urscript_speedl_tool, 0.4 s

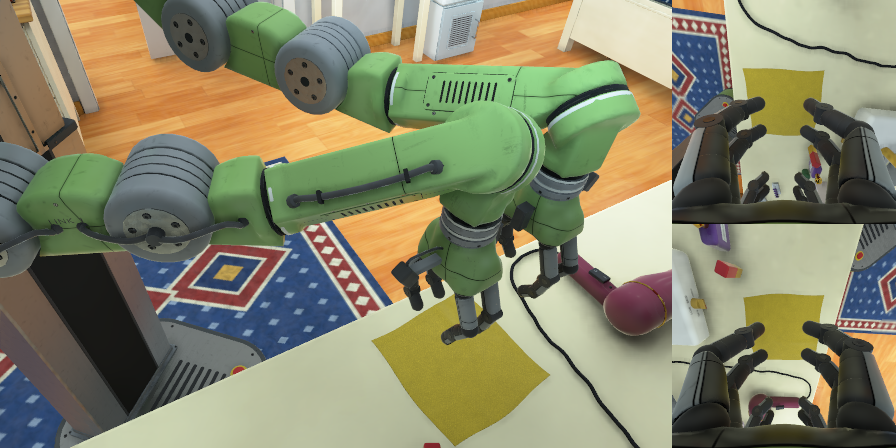R 140 514 360, 0 100 0, -54 0 84, 41, tips 18 -29 146, 18 29 147, -18 29 147, -18 -29 147. L 254 514 432, -1 100 0, 54 0 -84, 42, tips 18 29 147, 18 -29 147, -18 -29 147, -18 28 147. Camera 694, 0 70 71, 100 -1 0

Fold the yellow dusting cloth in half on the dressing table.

speedl(in_tool([0.000, 0.000, 0.087, 0.00, 0.00, 0.00]), a=5) # right
rq_move(171) # right
set_thumb([0.000, 0.000, 0.000]) # right
set_index([0.000, 0.000, 0.000]) # right
set_middle([0.000, 0.000, 0.000]) # right
set_ring([0.000, 0.000, 0.000]) # right
speedl(in_tool([0.000, -0.002, 0.088, 0.00, 0.00, 0.00]), a=5) # left
rq_move(171) # left
set_thumb([0.000, 0.000, 0.000]) # left
set_index([0.000, 0.000, 0.000]) # left
set_middle([0.000, 0.000, 0.000]) # left
set_ring([0.000, 0.000, 0.000]) # left
